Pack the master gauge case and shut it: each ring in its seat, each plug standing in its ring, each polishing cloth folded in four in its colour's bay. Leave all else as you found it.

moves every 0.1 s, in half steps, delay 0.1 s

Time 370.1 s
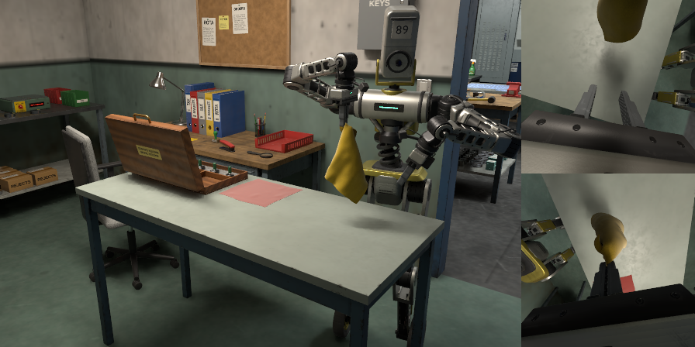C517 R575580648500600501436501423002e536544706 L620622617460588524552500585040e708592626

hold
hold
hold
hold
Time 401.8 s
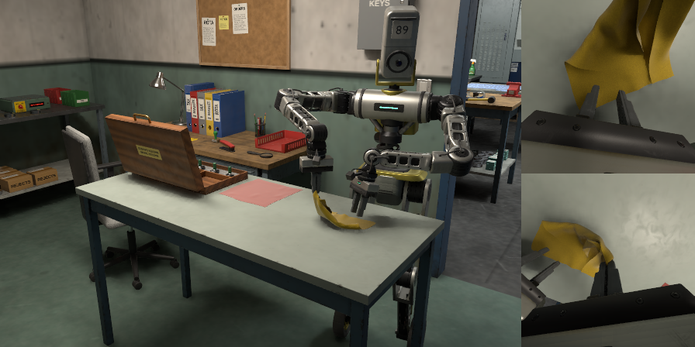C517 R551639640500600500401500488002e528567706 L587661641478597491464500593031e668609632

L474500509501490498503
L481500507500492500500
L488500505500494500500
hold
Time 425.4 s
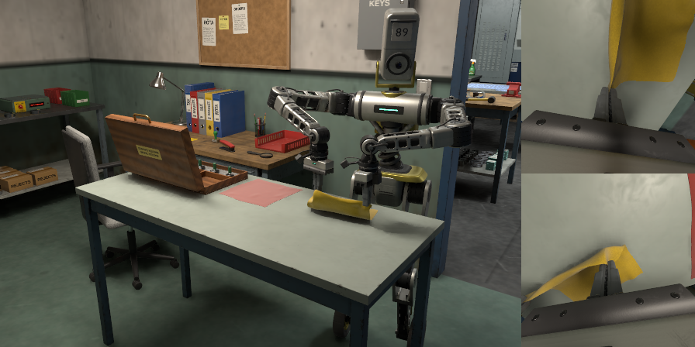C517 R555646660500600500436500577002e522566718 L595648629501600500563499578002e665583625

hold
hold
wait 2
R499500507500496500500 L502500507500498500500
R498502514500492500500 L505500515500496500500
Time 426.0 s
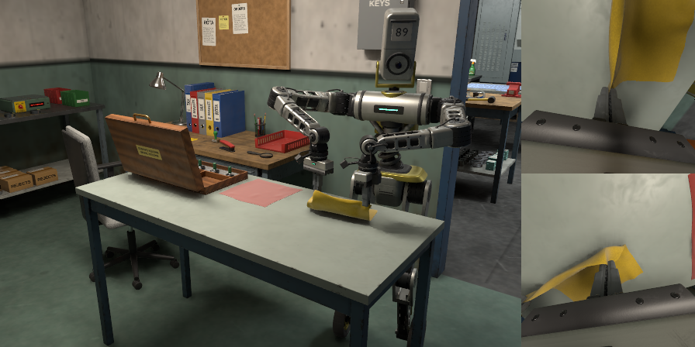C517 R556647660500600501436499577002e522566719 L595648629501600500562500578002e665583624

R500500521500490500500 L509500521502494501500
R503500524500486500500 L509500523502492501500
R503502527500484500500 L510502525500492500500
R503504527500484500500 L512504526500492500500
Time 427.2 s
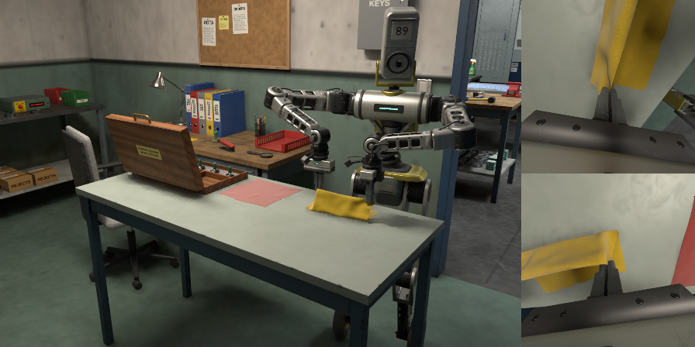C517 R559651676500600499414501552002e518568728 L601652646499600500550501587002e670585624

R506516521502484501500 L513512525501494498500
R506516521500486500500 L512512523500496500500
R507518519500486500500 L510514522500496500500
R506520518500484500500 L510518522500496500500
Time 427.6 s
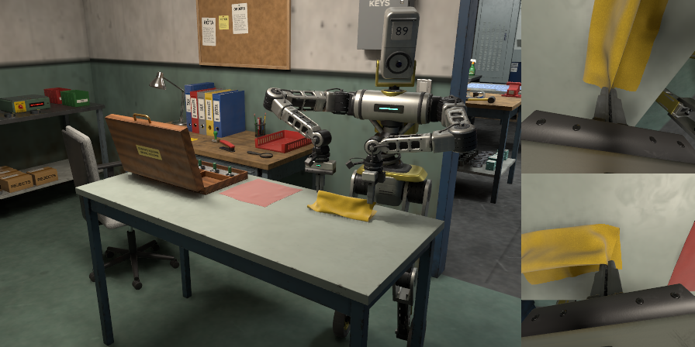C517 R561654680500600500409500541002e517570730 L604654651499600500546500589002e670587624

R507520517500484500500 L510520522500496500500
R507520514500486500500 L511520520500496500500
R505522510502486501500 L510520519
R503522508502488501500 L510522516500498500500
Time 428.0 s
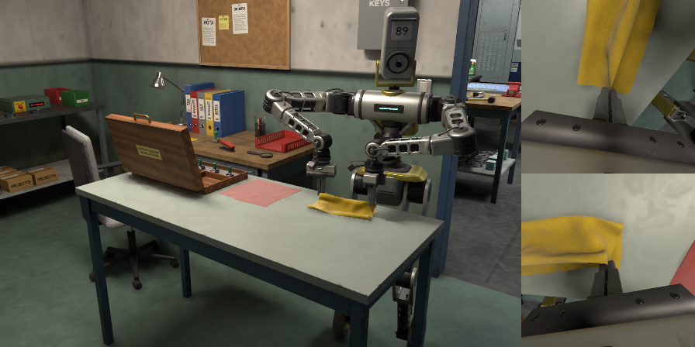C517 R562659684500600500405500531002e517572730 L606659656499600500544500590002e670590624

R502522504500492500500e500522500 L505522510
R500520500500494500500e497524503 L500520503e496506502
R498516499e498514499 L498518499
R498510499500498500500 L498512496
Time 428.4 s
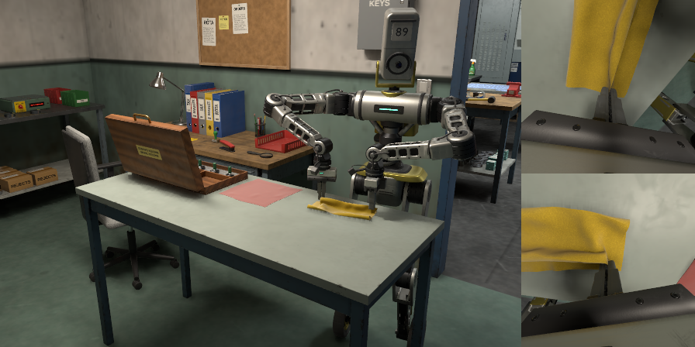C517 R562664684500600500403500525002e517576729 L607663657499600500543500590002e670592625

R500506500
L500502500
R500502500
L500500500
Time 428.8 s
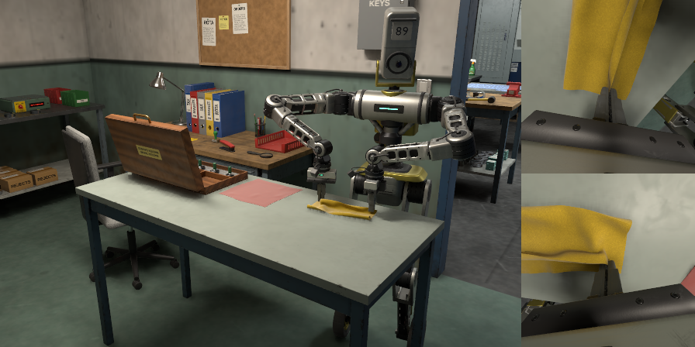C517 R563665684500600500403500524002e517576729 L607665657499600500543500590002e670593625

hold
hold
R500504503499488502500 L498504499
R498508506499478502500 L497508497
R498510509500474500500 L497510500501502498500
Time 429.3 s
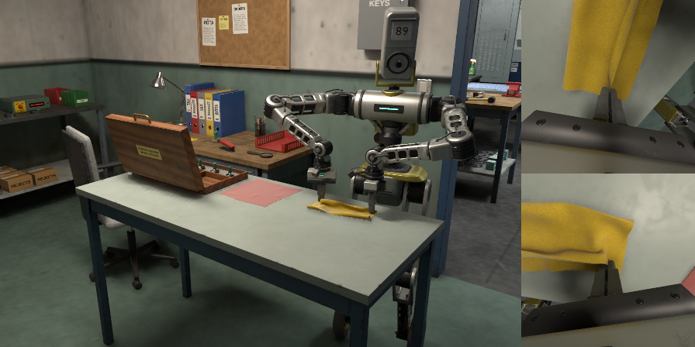C517 R562665685499600500401499516002e517576729 L607666657499600500543500590002e669593625

R498510509500476500500 L497510500
R499506507500486500500
hold
hold
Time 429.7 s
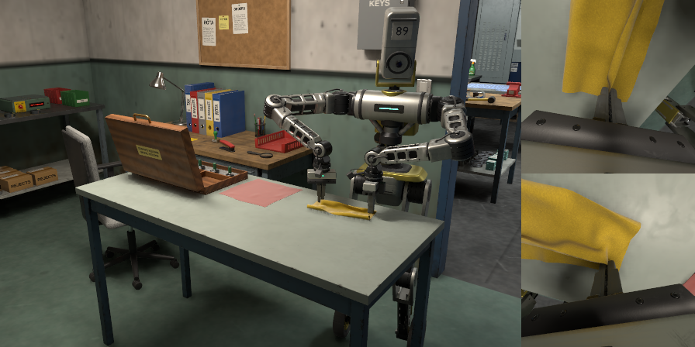C517 R562666686500600499400500504002e517576730 L606666657500600500544500590002e669593625

hold
hold
hold
L500504500
L500502500
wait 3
L500504500500500500515
L502504501500500500507
L503502503500500500509
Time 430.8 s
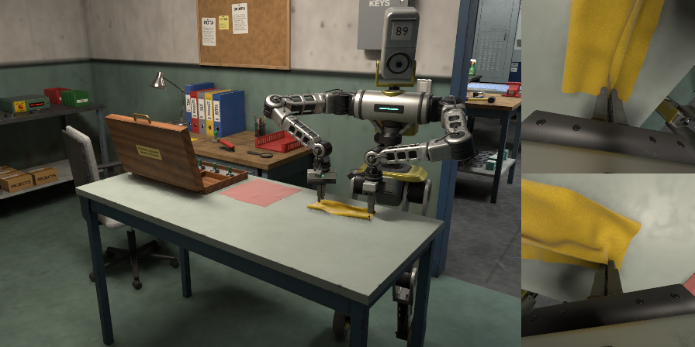C517 R562666686500600499400500504002e517576730 L606667657500600500544500590013e669594626

L502498504
L503500505500500500505
L503502505
L503504505500500500506
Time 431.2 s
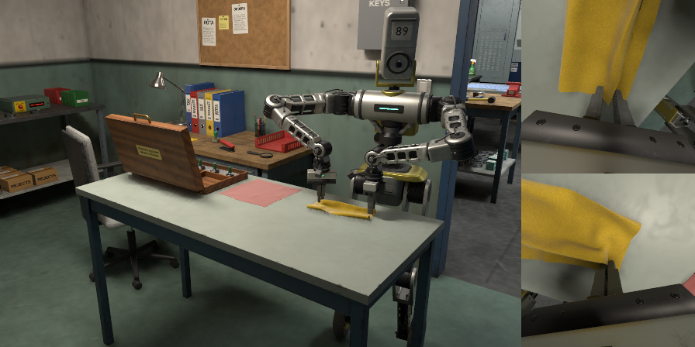C517 R562666686500600499400500504002e517576730 L607667658500600500544500590019e669594625

L502504504
L502502504500500500505
L500502506
L503504505500500500506
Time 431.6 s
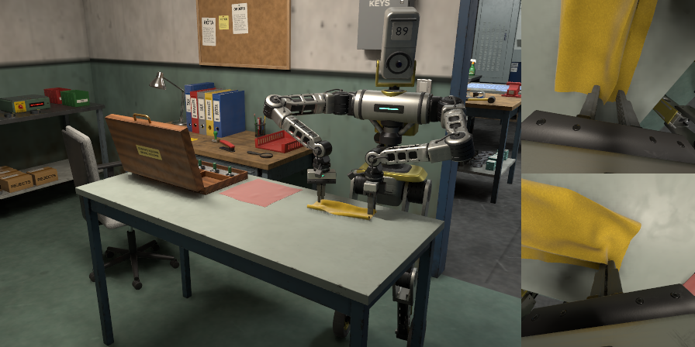C517 R562666686500600499400500504002e517576730 L607667659500600500544500590030e669594626

L503504505
L502504504500500500497
hold
L502504501501500498500
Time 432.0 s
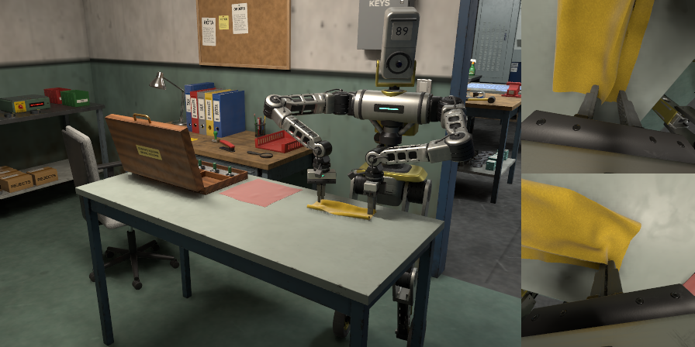C517 R562666686500600499400500504002e517576730 L608667660499600500544500590033e669595626

hold
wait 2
L502504501501500498505
hold
hold
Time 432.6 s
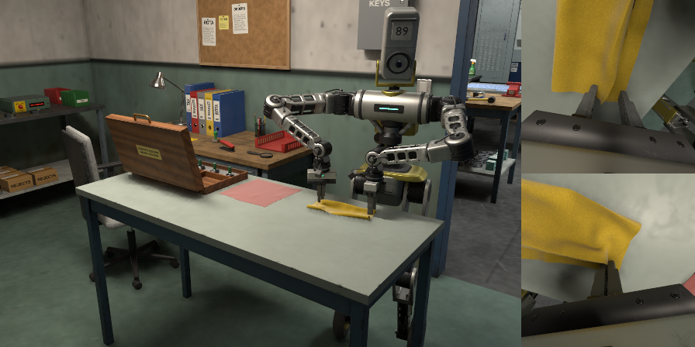C517 R562666686500600499400500504002e517576730 L608667660500600500544500590038e669595626

L500504500500500500497
hold
hold
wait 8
R499504502500500500514
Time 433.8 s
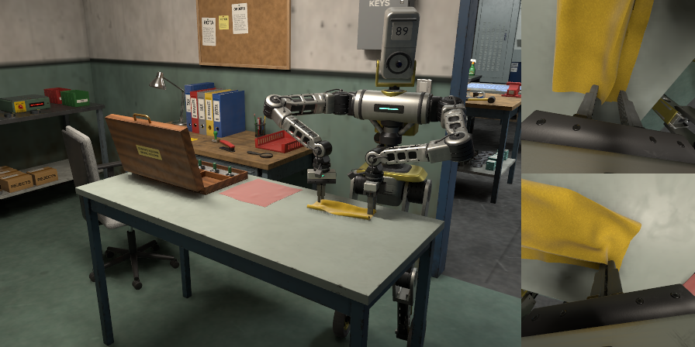C517 R562666686500600499400500504002e517576730 L608667660499600500544501590035e669595626

R499504502500500500507
R500502500
hold
hold
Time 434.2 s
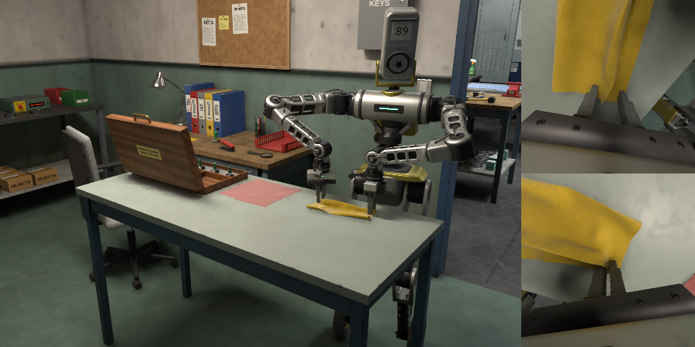C517 R562666686500600499400500504008e517577730 L608667660500600500544501590035e669595626

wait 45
R500500500500500500505
hold
hold
hold
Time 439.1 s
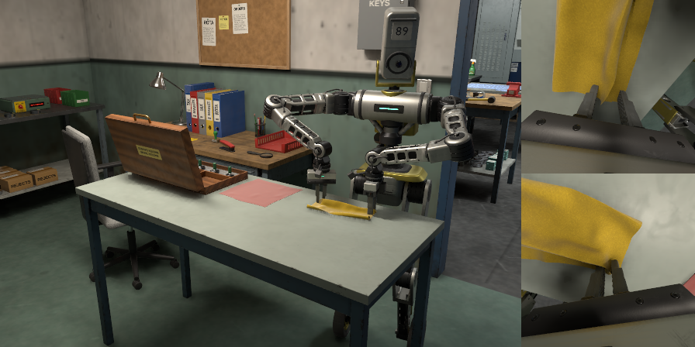C517 R562666686500600499400500504013e517577730 L608667660500600500544501590035e669595626

R500502500500500500506
hold
R500502500
R500504500
